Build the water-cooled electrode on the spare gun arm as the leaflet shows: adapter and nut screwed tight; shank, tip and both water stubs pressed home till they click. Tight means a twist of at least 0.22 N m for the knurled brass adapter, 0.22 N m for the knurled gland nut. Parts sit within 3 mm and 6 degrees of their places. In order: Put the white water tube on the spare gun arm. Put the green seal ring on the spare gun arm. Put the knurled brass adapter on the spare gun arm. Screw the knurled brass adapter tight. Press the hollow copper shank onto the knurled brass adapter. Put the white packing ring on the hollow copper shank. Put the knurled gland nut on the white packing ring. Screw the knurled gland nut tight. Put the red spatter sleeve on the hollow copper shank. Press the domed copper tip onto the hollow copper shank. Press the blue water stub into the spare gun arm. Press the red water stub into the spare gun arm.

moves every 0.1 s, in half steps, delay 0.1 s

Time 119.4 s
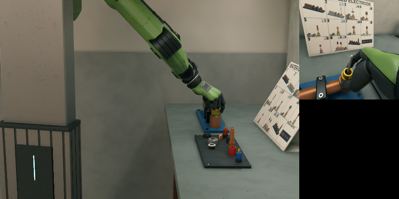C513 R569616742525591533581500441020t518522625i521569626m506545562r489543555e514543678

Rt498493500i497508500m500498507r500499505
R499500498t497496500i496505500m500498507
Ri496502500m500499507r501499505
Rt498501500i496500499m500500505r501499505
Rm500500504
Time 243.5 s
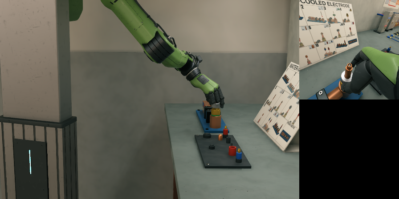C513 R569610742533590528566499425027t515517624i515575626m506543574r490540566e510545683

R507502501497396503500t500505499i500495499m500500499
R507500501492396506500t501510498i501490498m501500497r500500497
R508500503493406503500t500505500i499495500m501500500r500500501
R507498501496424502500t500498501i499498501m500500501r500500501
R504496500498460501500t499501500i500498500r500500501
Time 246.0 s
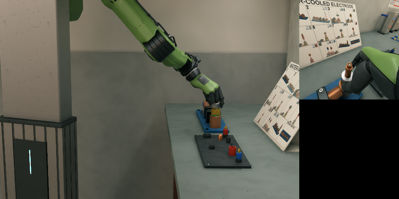C513 R569610742532590530569499428025t514518624i515573625m506543566r490541559e510544681

R504500500499414503500t501501500i500501500m500500506r500500505
R505500502495414504500t501505500i501495500m500500503r500500503
R505500502491416504500t500503500i500497500r500500502
R507500501492426501500t500504500i500496500
R506498499496440502500t500503500i500496500
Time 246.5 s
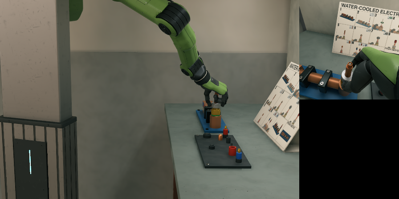C513 R569610742501591541600500499021t515521624i516572625m506543574r490540565e521520671

R502498499500468500500t500499500i500496500
R500500500500498500500t500501500i500499500
R496500502503534501500t501507499i501494499m500500498r500500498
R494500501504564500500m500500497r500500497
R493500499507580497500t501506499m500500497
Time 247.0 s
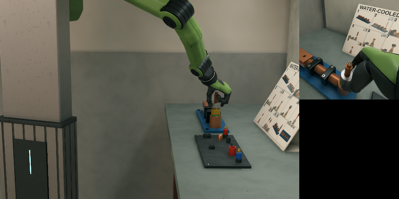C513 R570610742491592539598500521020t515521624i515570625m507543574r490540566e523517671

R493500499507584497500t501506499m500500497r500500497
R494500501505586498500t501508499i500494499m500500497r500500497
R495500504502586499500t502510498i500493498m500500497
R496500506496586502500i500492498m500500497r500500497
R496500506495586504500t503512498i501491498m500500497
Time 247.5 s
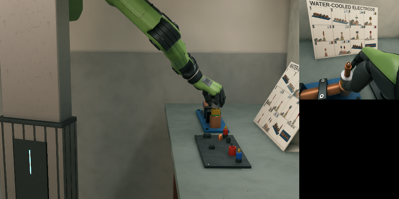C513 R569610742526589537582500443018t514523624i516568625m507543568r490540561e512538676

R498498505496584506500t503513497i501490497m500500497r500501497
R500498504498578505500t502509498i501492498
R502498504497550503500t501503499i500497499m500500501r500500501
R502498499498520501500t501498500i500501500m500500502
R501500497500506500500t501497500i500501500
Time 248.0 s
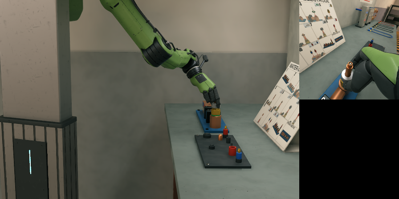C513 R568610743539591511527500404017t513524623i515570625m507543565r490541557e508552699

Rt501496500i500503500
Rt501497500
hold
Ri500502500m500500503r500500503
Ri500502500m500500505r500499505
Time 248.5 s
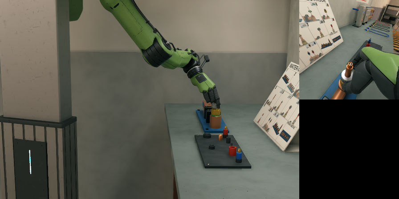C513 R569610743539591510525500403024t514519624i515573625m507543567r490541559e508552700

R499498498500494500500t501499501m500500506r500500505
R499498498500484500500r500500504
R501500497501464497500i500501500
R504500494502438495500m500500501
R503500492504420494500
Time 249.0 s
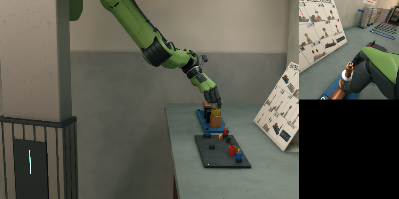C513 R569610743538591515538500407026t515518624i515575625m507543573r490540565e508551695

R501500493504414494500
R503500497503414497500
R504502500500414500500
R505502502497414503500t500502499i500499500
R507500501493414503500t501507499i501494500m500500499r500500499
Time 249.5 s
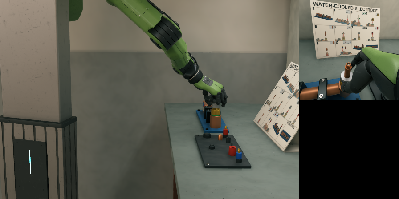C513 R569610742519590540592499460026t515518625i515575625m507543574r490540566e515532672

R507500501493420503500t500505500i500496500m500500501r500500501
R504498500495430502500i500496500
R504498498498454501500t499498500i499497500r500500501
R502498499500484500500t499500500i500499500
R498500501502524499500t500506499i500495499m500500499r500500499
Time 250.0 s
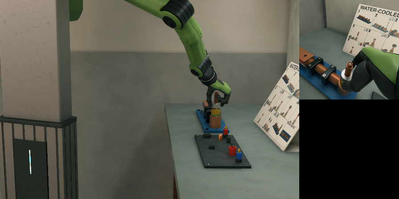C513 R569610742490592538597501525020t515522624i515571625m507543575r490540566e524516671

R496500500504566500500t501512498i501490498m500500497r500500497
R493500499507592497500t502515497i502487497
R491500500508600494500m500500497r500500497
R494500505505604498500t505515497i501489497m500500497r500500497
R495500509500606500500t507515497m500500497r500500497
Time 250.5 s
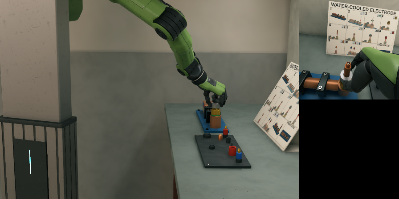C513 R569610741515590541595499467016t511524624i516568625m507543571r490540563e517529671

R498500510496608506500t509515497m500500497r500500497
R501500513497610508500t510514498m500500497r500500497
R504498514498612505500t512513498m500500497
R508498514500612500500t514511498m500500497r500501497
R510500513499596494500t510506500i500494499m500500499r500500499
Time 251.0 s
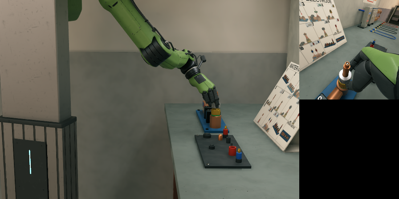C513 R567610742538591514534500406011t506528622i515566624m507543567r490540559e507553700

R512500508499558494500t505499501i500499500m500500501r500500501
Rt502494502i500501500m500500502
R516498497500492500500t503490502i500502500
R513500494502464504500t505490502i501503500
R511500491502428504500t505492501i500503500m500500501r500500501
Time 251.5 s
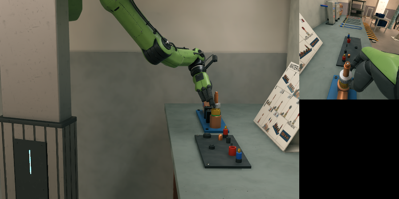C513 R568610743542591492483500401012t502529622i515569625m507543567r490541559e509553716

R507500490501402502500t509493501i501505500m500500504r500500504
R502498490501392497500t511493502m500500505r500500505
R500500491503390492500t511495502i500503501m499500505r500500505
R504502494504392494500t504499501
R505502498503396497500t500501500m500500502r500500502
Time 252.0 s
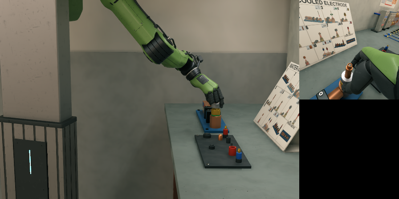C513 R569610742536590523554500416026t513518624i516574625m507543571r490540563e509546684

R506500499499394503500t498502500
R505500502494394505500
R506500504491404504500
R505498502495418502500
R504498500498450501500
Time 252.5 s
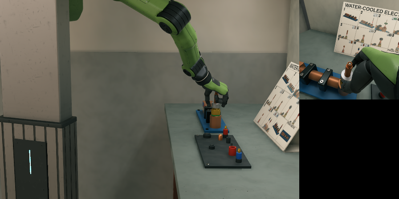C513 R569611742498591540600500505026t515518625i515575626m507543574r490540566e522519671

R502498499500482500500
hold
R500500500500500500500
R500500500
Rt500503500i500497500
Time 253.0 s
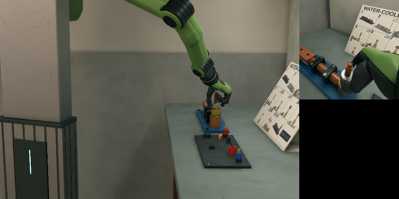C513 R569610742489592538596500528026t515518625i515575626m507543574r490540566e524516671

Rt500504499i500495499
Rt500502500i500497500
Rt500505500i500495500
hold
Rt500504500i500499500
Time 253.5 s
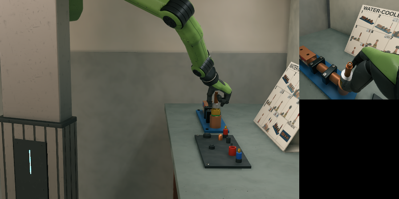C513 R570610742489592538596500528019t515522624i515571626m507543574r490540566e524516671

Ri500496499
Rt501508498i501490498m500501498r500500498
Rt501513497i502485496m500500497r500500497
Rt501514496i502485496m500500497
Rt501515496i502485496m500500497r500500497
R498498501500504500500m500500497r500500497
R498498501500510500500t501514497m500500497
R498500501500530500500m500500497r500500497
R496500500504556498500
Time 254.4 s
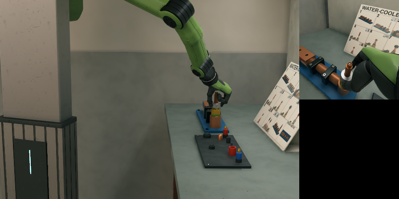C513 R570610742490592539597501524017t514524624i515569625m507543568r490541561e524516671

R493500499506572499500t504515497m500500497r500501497
R493500499508578499500
R495502502507580497500
R494502505503582497500t509514497m500501498r500501499
R496500511498582501500
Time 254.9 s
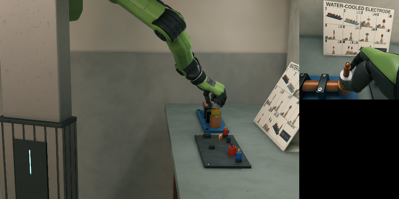C513 R569610741514590542595500470016t510524624i516567625m507543565r490541557e516530671

R499500513497582503500t511512498i501489497r499501499
R503498516498580505500
R507498516498574505500t510508499i500493498
R510500513497550503500t505501500i500497499r501500500
R513500509500522500500t502496501i500501500
